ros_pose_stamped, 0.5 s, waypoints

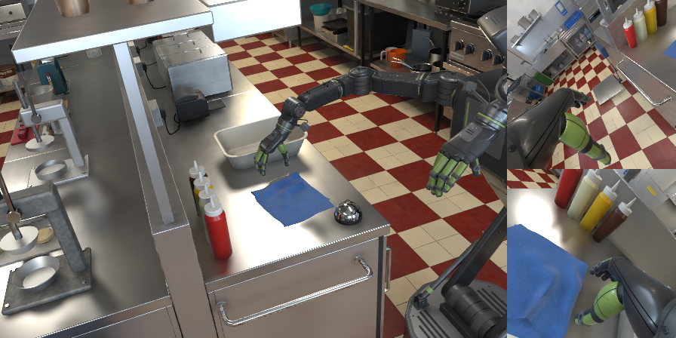R 640 -375 977, 1 0 -100, 99 12 1, 84, tips 15 -2 125, 21 95 127, 4 98 125, -12 96 121, -28 97 106. L 423 270 1230, 0 0 -100, -100 0 0, 96, tips 15 12 123, 21 -106 124, 4 -106 125, -13 -107 122, -28 -104 102. Camera 1050 969 1836, -20 -83 -52, -94 31 -12
right_pose: {position: {x: 0.6404, y: -0.3746, z: 0.9769}, orientation: {x: 0.662, y: 0.749, z: 0.002, w: 0.003}}
right_gripper: {position: 0.0835}
right_thumb: {thumb_x: 0.0153, thumb_y: -0.0021, thumb_z: 0.1251}
right_index: {index_x: 0.0207, index_y: 0.0949, index_z: 0.1269}
right_middle: {middle_x: 0.0041, middle_y: 0.0979, middle_z: 0.1255}
right_ring: {ring_x: -0.0125, ring_y: 0.0958, ring_z: 0.1213}
right_little: {little_x: -0.0281, little_y: 0.0974, little_z: 0.1059}
left_pose: {position: {x: 0.4234, y: 0.2700, z: 1.2300}, orientation: {x: 0.708, y: -0.707, z: -0.001, w: 0.000}}
left_gripper: {position: 0.0960}
left_thumb: {thumb_x: 0.0151, thumb_y: 0.0120, thumb_z: 0.1231}
left_index: {index_x: 0.0211, index_y: -0.1056, index_z: 0.1242}
left_middle: {middle_x: 0.0040, middle_y: -0.1062, middle_z: 0.1253}
left_ring: {ring_x: -0.0126, ring_y: -0.1069, ring_z: 0.1215}
left_little: {little_x: -0.0281, little_y: -0.1044, little_z: 0.1022}

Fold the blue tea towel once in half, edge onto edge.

right_pose: {position: {x: 0.6484, y: -0.3796, z: 0.9334}, orientation: {x: 0.648, y: 0.762, z: 0.005, w: 0.006}}
right_gripper: {position: 0.0755}
right_thumb: {thumb_x: 0.0154, thumb_y: 0.0053, thumb_z: 0.1253}
right_index: {index_x: 0.0208, index_y: 0.0916, index_z: 0.1258}
right_middle: {middle_x: 0.0041, middle_y: 0.0933, middle_z: 0.1253}
right_ring: {ring_x: -0.0125, ring_y: 0.0953, ring_z: 0.1213}
right_little: {little_x: -0.0282, little_y: 0.0958, little_z: 0.1067}
left_pose: {position: {x: 0.4228, y: 0.2700, z: 1.2303}, orientation: {x: 0.708, y: -0.707, z: -0.001, w: 0.000}}
